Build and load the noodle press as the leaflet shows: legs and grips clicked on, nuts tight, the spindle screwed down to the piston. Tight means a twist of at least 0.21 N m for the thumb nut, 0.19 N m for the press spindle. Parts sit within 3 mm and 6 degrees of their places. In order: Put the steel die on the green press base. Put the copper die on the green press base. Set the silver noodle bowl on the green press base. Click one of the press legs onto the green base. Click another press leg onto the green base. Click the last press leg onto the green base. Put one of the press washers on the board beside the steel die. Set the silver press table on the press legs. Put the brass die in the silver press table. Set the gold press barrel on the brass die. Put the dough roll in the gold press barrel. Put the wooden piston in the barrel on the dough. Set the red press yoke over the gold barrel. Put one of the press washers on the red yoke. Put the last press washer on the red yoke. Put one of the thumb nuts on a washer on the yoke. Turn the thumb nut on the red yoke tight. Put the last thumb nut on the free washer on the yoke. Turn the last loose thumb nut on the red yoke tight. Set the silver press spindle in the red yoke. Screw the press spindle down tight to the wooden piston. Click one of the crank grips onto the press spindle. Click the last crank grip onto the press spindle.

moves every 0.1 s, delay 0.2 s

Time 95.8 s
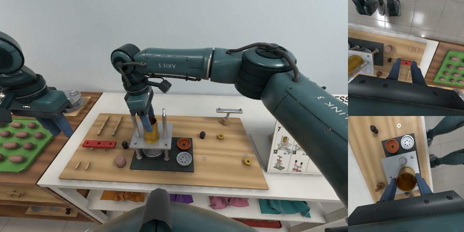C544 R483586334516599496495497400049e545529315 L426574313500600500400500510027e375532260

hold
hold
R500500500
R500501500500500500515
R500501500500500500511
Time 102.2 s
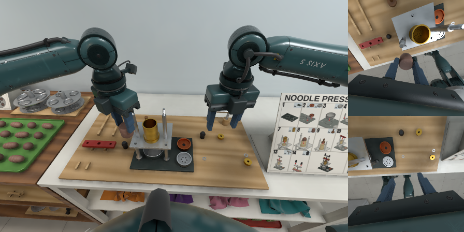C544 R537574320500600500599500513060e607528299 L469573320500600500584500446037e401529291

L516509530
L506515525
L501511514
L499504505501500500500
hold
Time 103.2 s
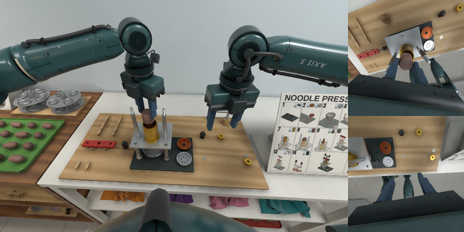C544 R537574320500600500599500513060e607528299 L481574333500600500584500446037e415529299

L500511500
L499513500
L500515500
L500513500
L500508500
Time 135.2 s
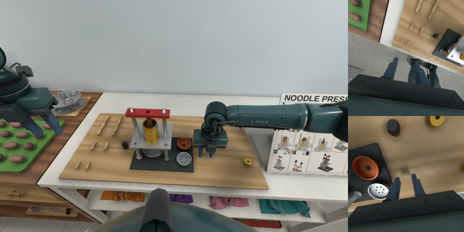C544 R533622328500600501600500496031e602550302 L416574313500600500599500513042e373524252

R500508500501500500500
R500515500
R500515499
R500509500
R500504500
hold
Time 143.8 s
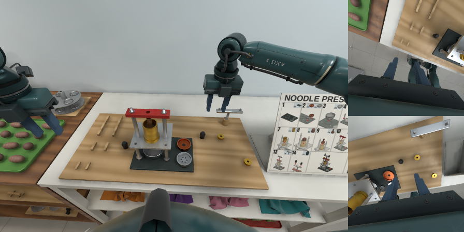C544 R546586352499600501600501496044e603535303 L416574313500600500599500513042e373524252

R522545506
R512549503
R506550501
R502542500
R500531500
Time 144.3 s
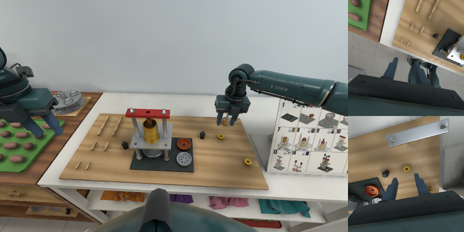C544 R556611354499600501600501496044e607544300 L416574313500600500599500513042e373524252

R499517500
hold
hold
hold
hold
R500508500
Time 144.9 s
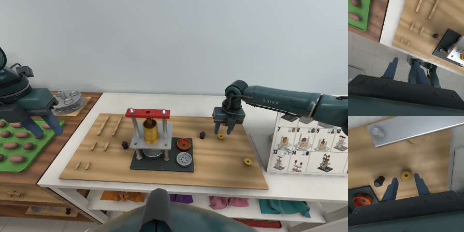C544 R556619354499600501600501496044e606548300 L416574313500600500599500513042e373524252

R501516499
R501519499
R500515500
R499509500
hold
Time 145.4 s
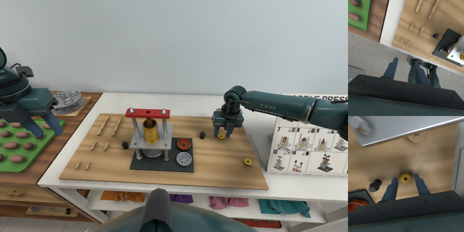C544 R557626354500600501600501496044e605551300 L416574313500600500599500513042e373524252

hold
R500499500500500500476
hold
hold
hold
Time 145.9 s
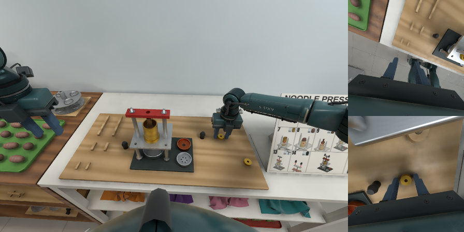C544 R556627354500600501600500496031e604551300 L416574313500600500599500513042e373524252

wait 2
R500499500
R500494500500500500490
R500488500
R500485500
R500487500
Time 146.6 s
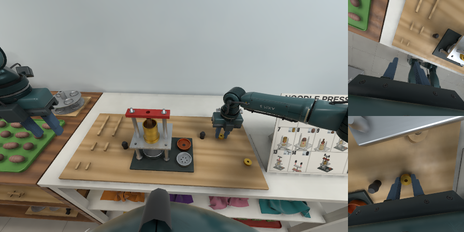C544 R556624354499600501600501496027e605550300 L416574313500600500599500513042e373524252

R500493500
hold
hold
R486489499500495500500
R471477497500490500500
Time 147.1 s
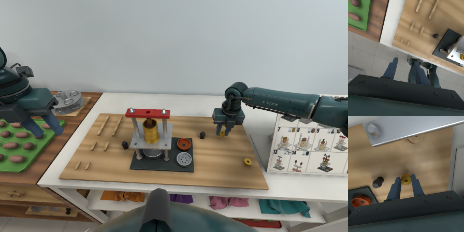C544 R556621354499600501600501496027e605549300 L416574313500600500599500513042e373524252

R462470497500487499500
R459468496500486499500e480484515
R458467497500485500500
R458467496500485500500
R458467496500486500500
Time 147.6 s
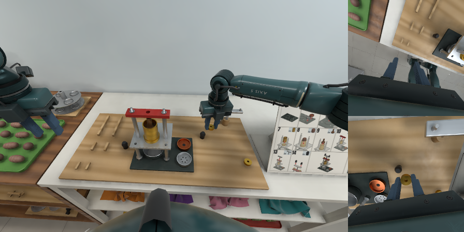C544 R539607353500600501599500516027e599544305 L416574313500600500599500513042e373524252

R457467496500485500500
R458468497500485500500
R458468497500485500500
R458467496500486501500
R457467496500486501500
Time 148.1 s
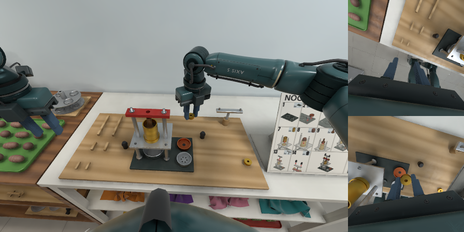C544 R514588350500600501589499545027e580535314 L416574313500600500599500513042e373524252

R458468496500485500500
R458468496500485500500
R457467496500485500500
R458468497500485500500
R458468496500485500500
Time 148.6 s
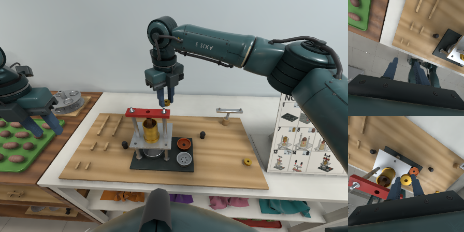C544 R491570348500600501573500568027e558526316 L416574313500600500599500513042e373524252

R459468494501486500500
R464473484501488500500
R472480473500491501500
R485491470500495501500
R495499474
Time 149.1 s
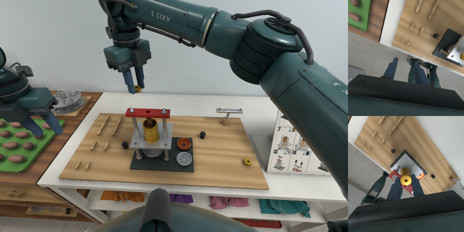C544 R471555341499600501555499583027e538518311 L416574313500600500599500513042e373524253

R500502485
hold
hold
hold
hold
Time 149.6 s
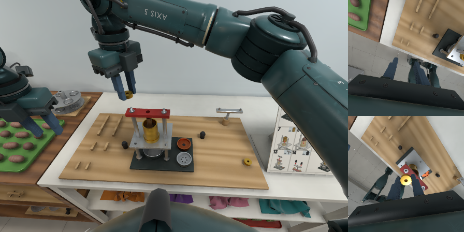C544 R470555334499600501554500584027e540518311 L416574313500600500599500513042e373524252

R499511500
R499522500
R500523500
R500518500
R500514500
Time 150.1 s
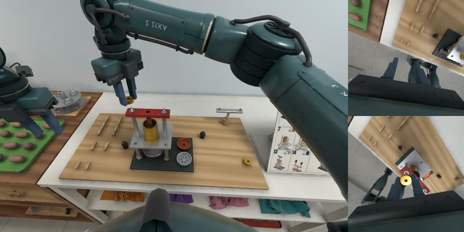C544 R470562334499600501554500584027e541521312 L416574313500600500599500513042e373524252

R500511500
R500506500
hold
hold
hold
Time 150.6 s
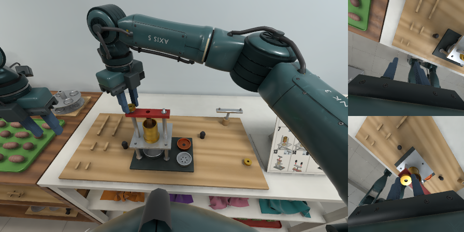C544 R470567334499600501554500584027e541524313 L416574313500600500599500513042e373524252

R500500500500512500500
R500500500500526500500
R500500500500541500500
R500500500500553500500
R501500500500558500500
R501500500500559500500
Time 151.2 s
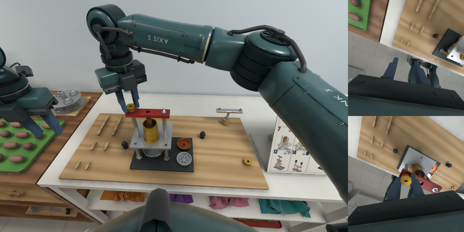C544 R470567334499600501586500551027e541523313 L416574313500600500599500513042e373524252

R501500500500559500500
R501500500500559500500
R501500500500559500500
R501500500500559500500
R501500499500559500500e502494499
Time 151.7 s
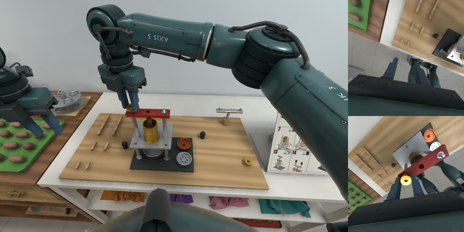C544 R470567334500600501579501438027e542521313 L416574313500600500599500513042e373524252

R501500499500560501500
R501500499500560500500
R501500499500559500500
R501500499500559500500
R501500499500559500500
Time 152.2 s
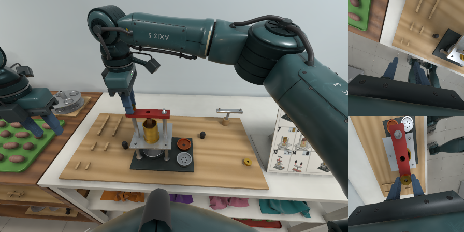C544 R470567334499600501481501402027e542519312 L416574313500600500599500513042e373524252

R501501499500559500500
R500501499499559500500
R500501499499559500500e499491497
R500501499500559500500
R500500499500559500500
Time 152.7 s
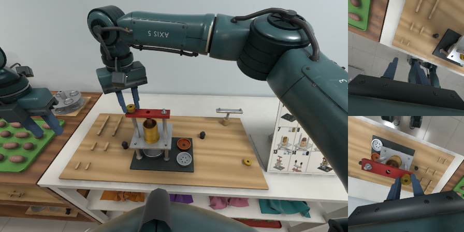C544 R470567334499600501404499472027e542515311 L416574313500600500599500513042e373524252

R500500499499559500500
R500500499499559500500
R500501499500557500500
R500501500500547500500
R500501500500532500514
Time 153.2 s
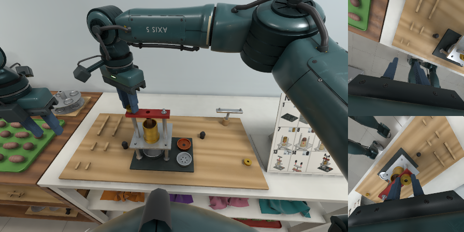C544 R470567334499600501431498572027e541511310 L416574313500600500599500513042e373524252

R500501500500507500508
R500500500500482500500
R500499500500460500500
R500500500500447500500
R500500500500442500500
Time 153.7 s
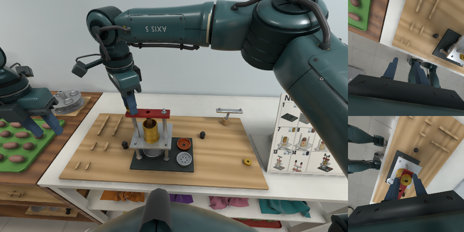C544 R470567334499600501429499570035e541512310 L416574313500600500599500513042e373524252

R501500500500442500500
R501500500500442500500
R500500500500441500500
R500500500500441500500
R500500500500441500500
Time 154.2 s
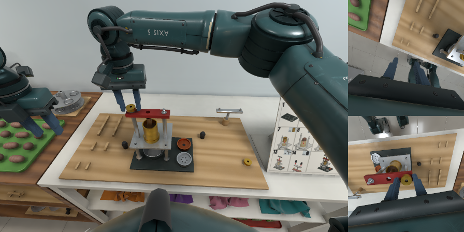C544 R470567334499600501405499470035e542516311 L416574313500600500599500513042e373524252

R500500500500441500500
R500500500500441500500
R500500500500442500500
R500500501501442500500
R500500500500441500500
